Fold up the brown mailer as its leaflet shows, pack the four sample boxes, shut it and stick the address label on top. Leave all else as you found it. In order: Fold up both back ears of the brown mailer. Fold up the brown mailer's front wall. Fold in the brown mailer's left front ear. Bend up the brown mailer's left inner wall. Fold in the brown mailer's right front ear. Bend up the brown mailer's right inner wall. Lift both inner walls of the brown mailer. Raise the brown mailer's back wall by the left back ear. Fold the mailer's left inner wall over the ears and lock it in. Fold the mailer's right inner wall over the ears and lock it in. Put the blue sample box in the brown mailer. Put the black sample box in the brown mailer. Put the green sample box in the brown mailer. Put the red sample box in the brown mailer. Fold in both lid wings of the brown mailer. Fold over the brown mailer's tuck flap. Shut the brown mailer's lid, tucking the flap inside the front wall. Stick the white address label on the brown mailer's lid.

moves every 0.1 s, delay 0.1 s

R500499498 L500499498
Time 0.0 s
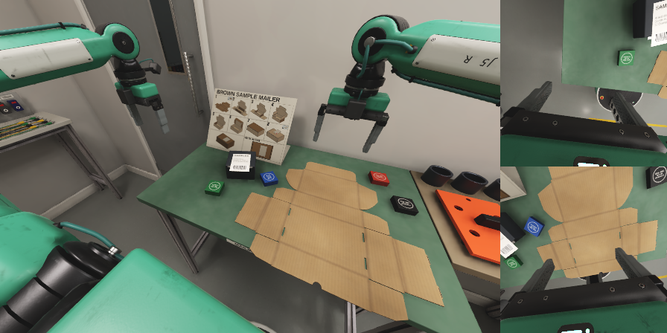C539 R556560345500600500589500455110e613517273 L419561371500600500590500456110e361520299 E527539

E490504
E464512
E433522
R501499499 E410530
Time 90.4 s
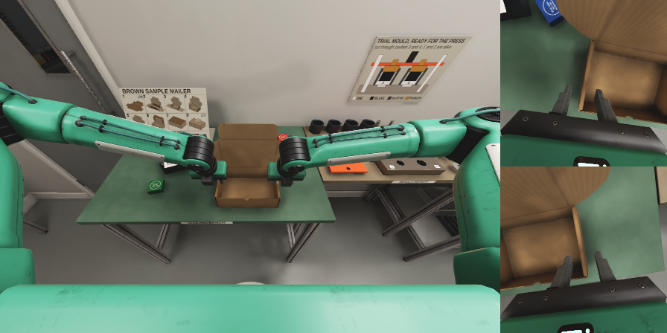C548 R525628343500595531600500499040e614554317 L463627344500595531600500501041e379539314 E500548

hold
hold
R514499504500499500503 L497483500499504501503
R529499509501499500509 L491468501497508501509
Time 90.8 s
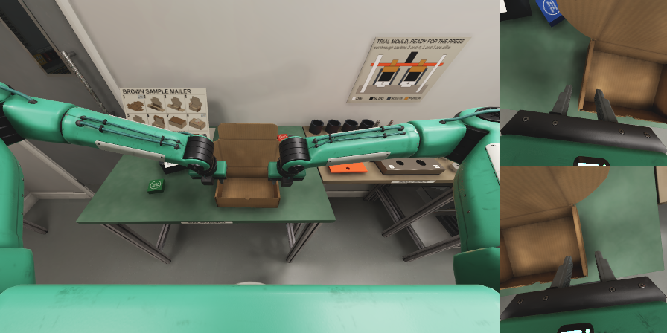C548 R525628344501595531600500499040e614554318 L463627345500595532600500501041e379539314 E500548

R542498513501498501500 L476467505496511502500
R548499515501498501505e537498468 L460477511495513502505e466492469
R550499518501498500500 L450488515495514502500e464500467
R549499519502498500506 L446496517495513502505e467508469
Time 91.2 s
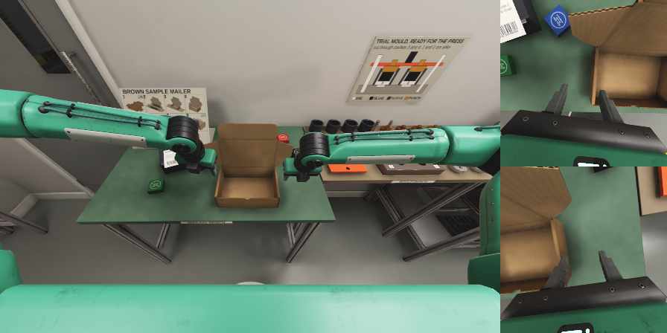C548 R541628349499595532600501501054e628554307 L453615347502597526599502486055e368534305 E500548

R547500522502498500500 L445500518495513503500e472510472
R544501526501498500505 L449500521495514503506e479509478
R533503535501498500500 L463500531495514503500e495505496
R519505544502498500506 L480500542495514502505e512502516
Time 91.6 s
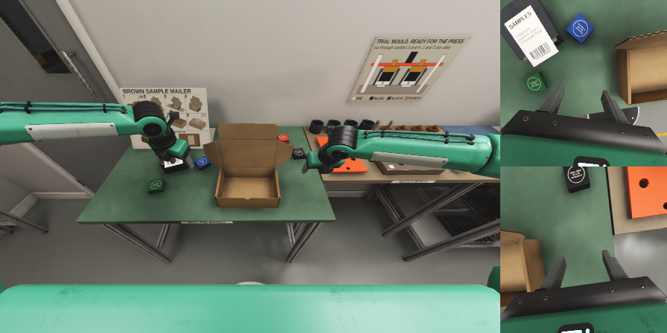C548 R559628357498594533600500504065e640554294 L434614354503598519595503469065e356537293 E500548

R504508551502498500500 L501500550496514502500e528500533
R495508553501498500505 L516501552496513503506e538501541
R491508552501498500500 L523505549496513503500e545505544
R490507550502498500505 L524511545496514503505e546510541
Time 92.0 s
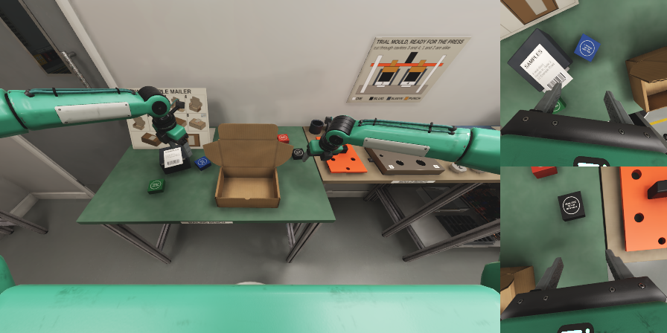C548 R565631379497594535600500508076e634555301 L428615375503599510585502448077e365538303 E500548

R489506549503498500500 L518527532496514502500e539520534
R489505548502498500504 L511541518496513502503e530527526
R490506541502498500500 L504545507497511502500e520527517
R492504532 L501536501498509502500e514521511
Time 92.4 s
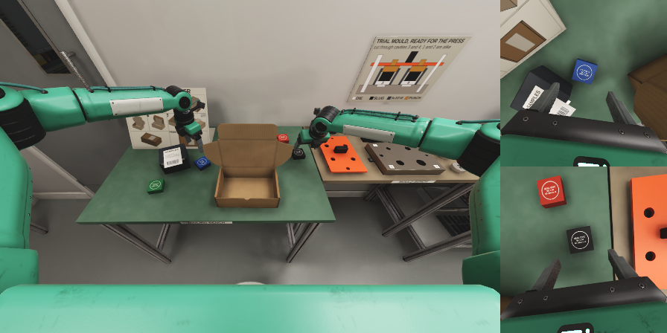C548 R561635400496593536599500511085e621558312 L435626389501600502573500432085e380544317 E500548

R495501517501499500500 L500521498499505501500e508514506
R498499505 Le505504503
R499498499
hold
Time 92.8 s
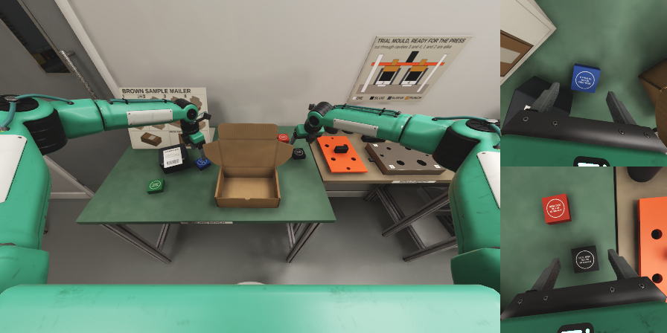C548 R560636409495593537599500513085e616560316 L436636390500600499567499426085e384549319 E500548

hold
hold
R500512497500500500497 L500512499500501500497
R500525495 L501524499500501500495
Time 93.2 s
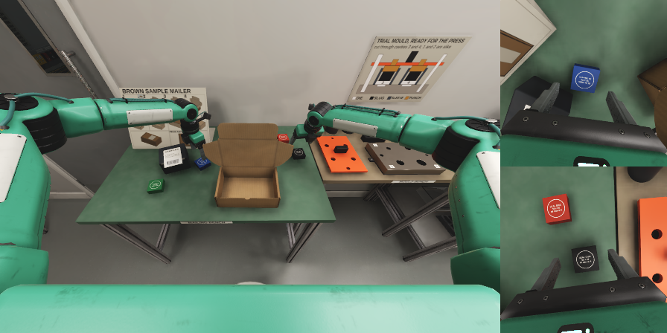C548 R560636410495593537599500513085e616560317 L436635390500600500567500426085e384549319 E500548

R500532495501501500497 L502532499
R499531496501501500496 L502531499
R500526495e493512504 L501527498
R500518496 L500519499
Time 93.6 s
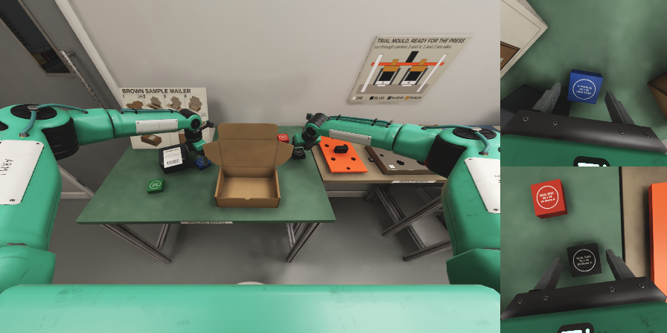C548 R559648408496593537599500512078e615566317 L436648390500600499567500426080e386556321 E500548

R500509497 L500509499
hold
hold
R499498499500500500494 L500499498500500500494
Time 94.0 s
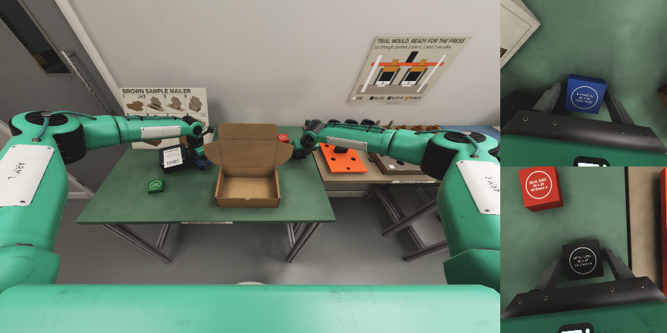C548 R560654407496593537599500512078e614568317 L436653390500600500567500426080e387559321 E500548

hold
R500498499500500500494 L500499499
R500499499 L500499499500500500494
R500499499500500500494
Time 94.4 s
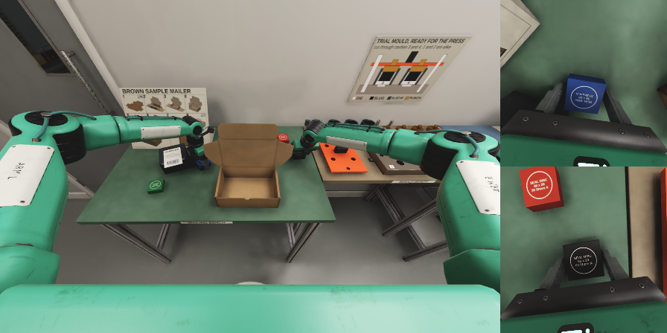C548 R559654407496593537599500512066e614568317 L436653390500600500567500426074e387559321 E500548

L500499499500500500494
R500499499500500500494
L500499499501500500494
hold
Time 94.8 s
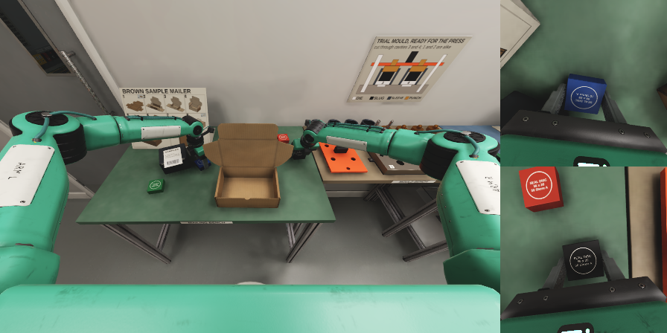C548 R559654407496593537599500512059e614568317 L436653390500600499567500426062e387559321 E500548

L500499499500500500494
R500499499500500500494
L500499499500500500494
R500497499 L500497499
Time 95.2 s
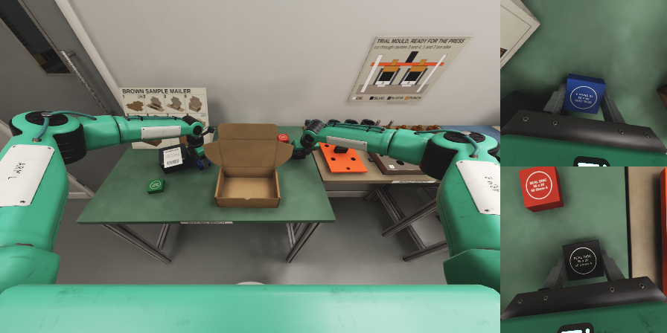C548 R559654407496593537599500512058e614568317 L436653390500600500567500426058e387559321 E500548

R500487499 L500487499
R500475499 L500475499
R500468498 L500468498e499482499
R500470497 L500470498
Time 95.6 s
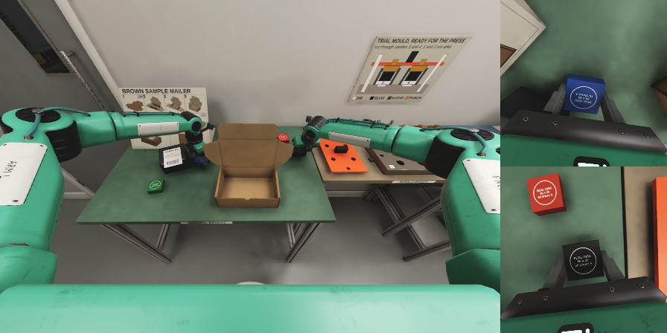C548 R559649407496593537599500512058e615566316 L436648390500600500567500426058e386557320 E500548

R500481498 L499481499
hold
R499499500 L500499500
hold
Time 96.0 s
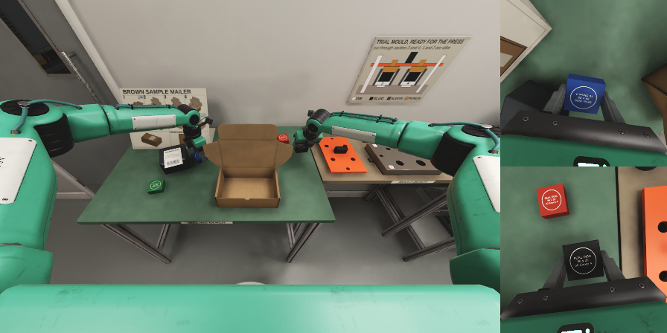C548 R560642407496593537599500512058e616563316 L436641390500600500567500426058e385552320 E500548

R500498499
hold
L500498498
L500498498
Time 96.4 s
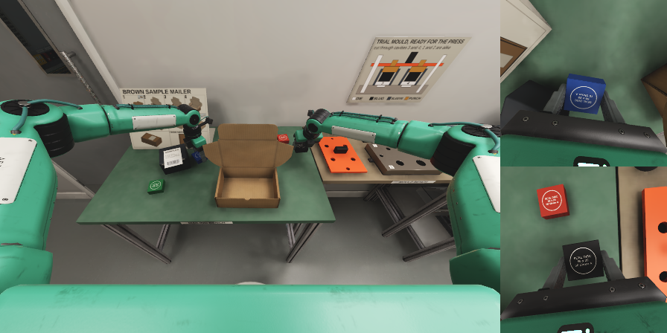C548 R560642407496593537599500512058e616563316 L436641390500600500567500426058e385552320 E500548

hold
hold
L500482499500498500500
L500465499500496500500
L499450499500494500500e498477496
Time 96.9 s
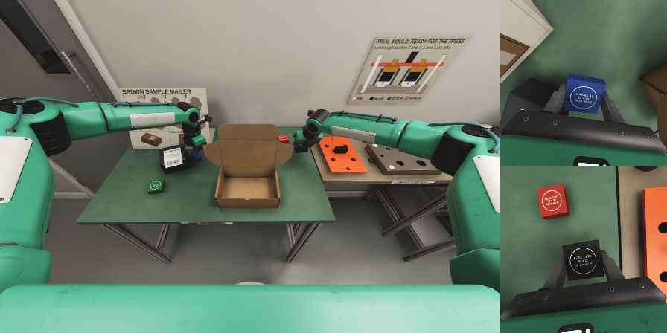C548 R560642407496593537599500512058e616563316 L437636390500600500568500427058e384551319 E500548

L499445498500492500500e500473496
L500441498500492500500e500473495
L500443495500492500500e499476494
L500449484500492500500e493478490
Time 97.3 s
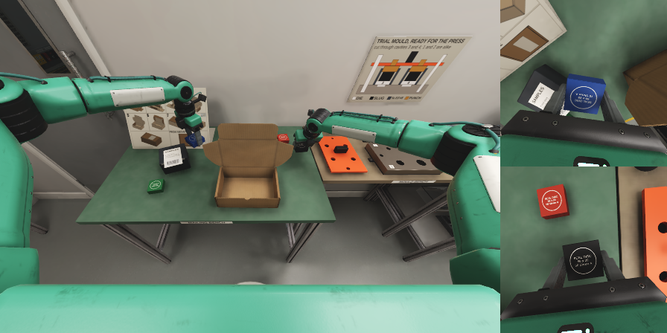C548 R560641407496593537599500512058e616563316 L436613390500600500576500435058e382540317 E500548

L500459469500492500500e486480485
L500474454500492500500e479484480
L499489445499492500500e476488477
L499498441499492500500
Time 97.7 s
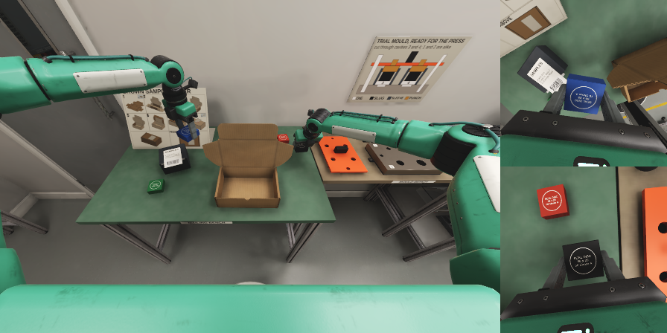C548 R559641407495593537599500512058e616563316 L437599376500600501583500444058e375530309 E500548

L502500441499492500500
L508500443499492500500
L517499447499492500500e493494490
L533500461499492500500e511489506
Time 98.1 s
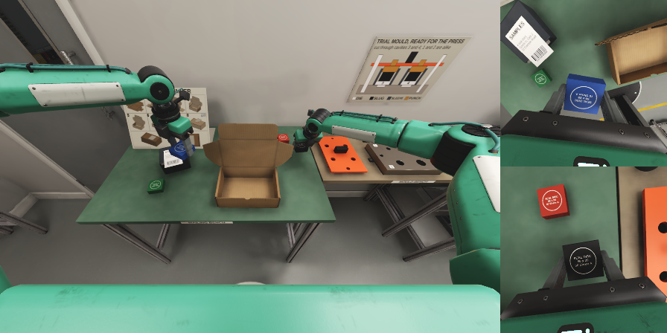C548 R560641407496593537599500512058e617563316 L439598352500600501589500455058e365528299 E500548

L548500477499492500500e528488522
L556500490499492500500e541489531
L559500496500492500500e546490532
L558500497500492500500e548492530
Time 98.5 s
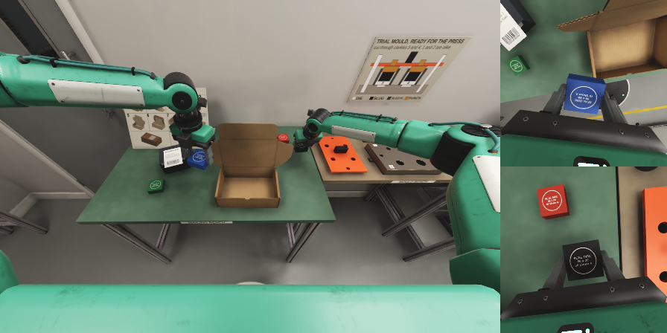C548 R560641408496593537599500512058e616563317 L456598344500600500593500464058e375523305 E500548

L557499496500493499500e549493527
L557499497500492499500
L557500497501492499500
L555506497500492499500e552501520
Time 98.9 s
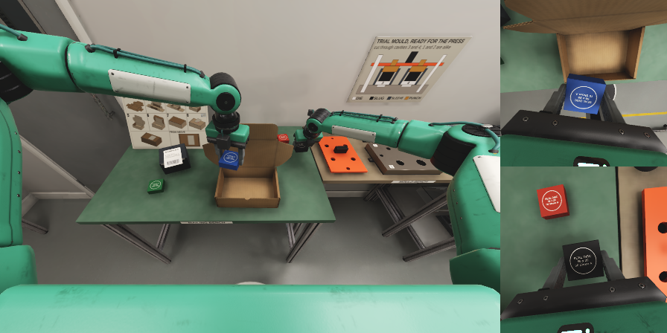C548 R559641407496593537599500512058e616563316 L483599344500600499597500477058e395519317 E500548

L551515498500492499500
L536531498500492500500
L519546498501493500500
L506554499501492499500e516527512
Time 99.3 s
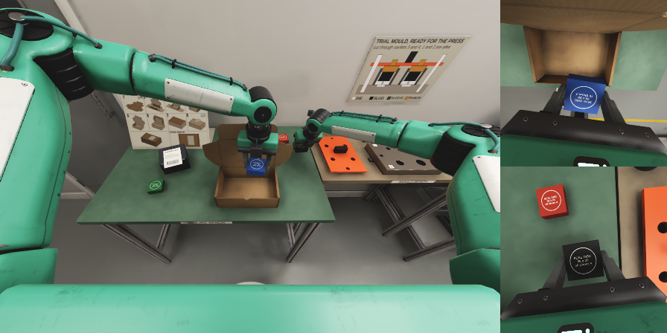C548 R559642407495593537599500512058e615563316 L502608343499600499599501489058e415521325 E500548

L500556499501492499500e513529511
L498557498500494500500e512532511
L498556498500496500500e511533510
L498552499e510532508
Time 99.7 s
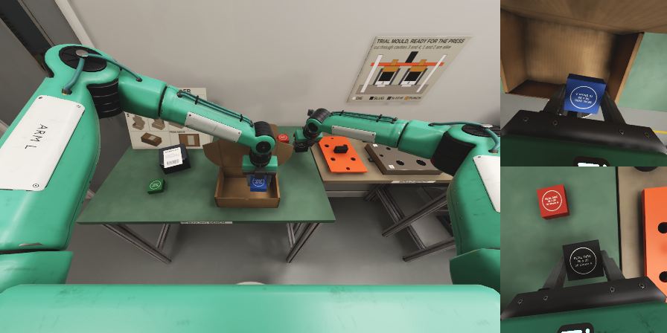C548 R559641407496593537599500512058e616563316 L503633343499600499600501499058e422533329 E500548

L499546499e508528506
L499535499
L499523498500500499515
L499511499
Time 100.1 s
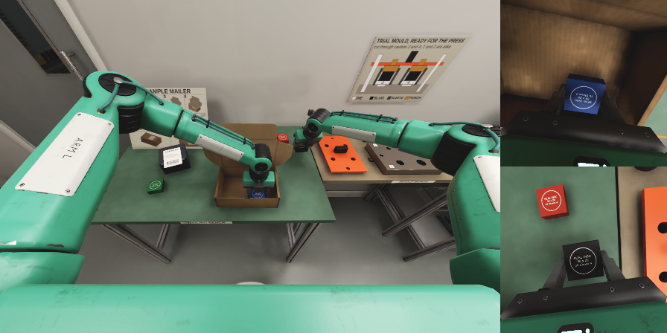C548 R559641407495593537599500512058e616563316 L503650343500600500600500499058e426544332 E500548

hold
L499499499
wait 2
L499497499
L499484499
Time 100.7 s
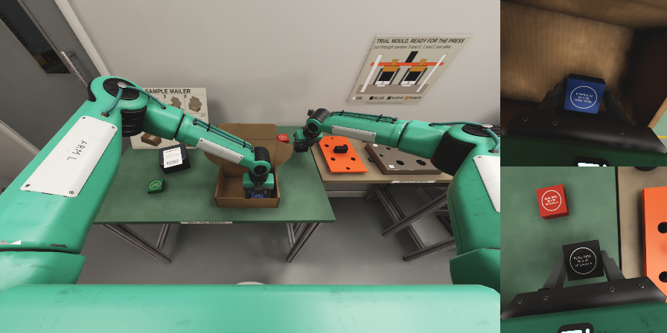C548 R559641407495593537599500512058e616563316 L503652343500600499600500500073e426547332 E500548

L498468499
L495456499501500500500e489471494
L489452499501499501500
L474459500502498501500
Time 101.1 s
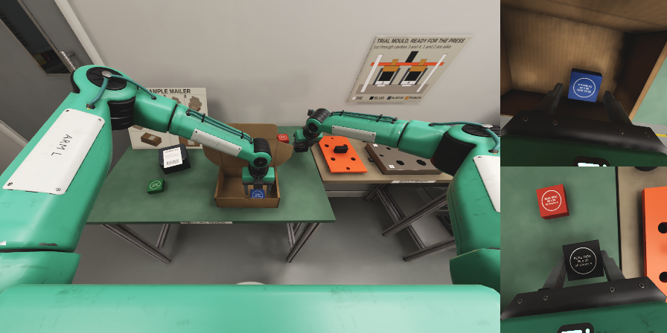C548 R559641407495593537599500512058e616563316 L502641343500600500600500500073e423539331 E500548

L459472501502497500500
L449486502502497500500e455487486
L446495501503497500503e457492485
L445500500503497501500e456494483
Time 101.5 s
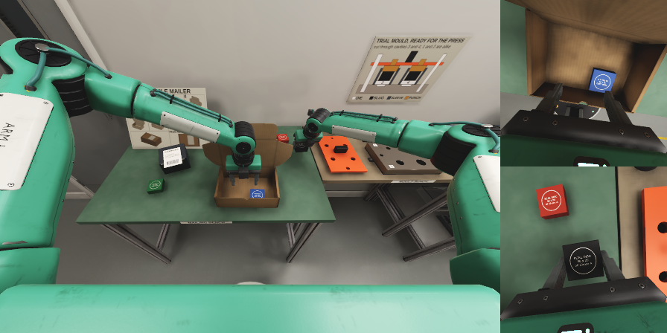C548 R559641407495593537599500512058e616563316 L488628344500600503600500503073e408529325 E500548

L445500501503497501500e454496480
L445499501503497501500e454501478
L446499501503497500503e448513475
L445500501502497500500e447519472
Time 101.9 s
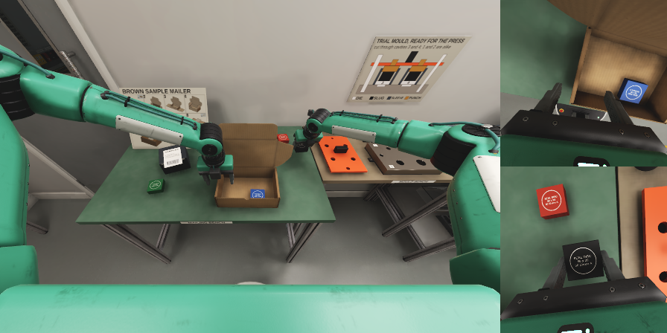C548 R559641407496593537599500512058e616563316 L468628344499600507600500507076e388527317 E500548

L445500501502497501500e448524469
L445500503503497501500
L446502504503497501500e459519466
L447504507503497501500
